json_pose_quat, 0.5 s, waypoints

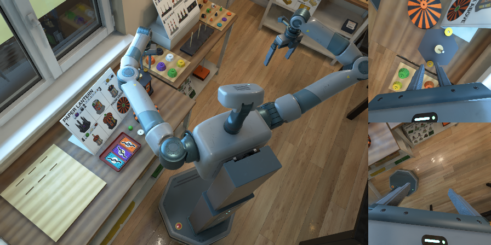R 361 -484 475, 0 0 -100, 0 -100 0, 128. L 785 94 192, 0 0 -100, 32 95 0, 36. Base. Camera -291 456 1490, 42 -28 -87, -41 -91 9
{"right": {"position": [0.361, -0.484, 0.475], "rotation": [0.001, -1.000, 0.000, 0.001], "gripper": 0.128}, "left": {"position": [0.785, 0.094, 0.192], "rotation": [0.001, -0.163, -0.987, -0.001], "gripper": 0.036}, "base": [0.000, 0.000, 0.000]}

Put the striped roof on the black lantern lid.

{"left": {"position": [0.731, 0.119, 0.262], "rotation": [0.003, -0.141, -0.990, -0.002], "gripper": 0.040}}
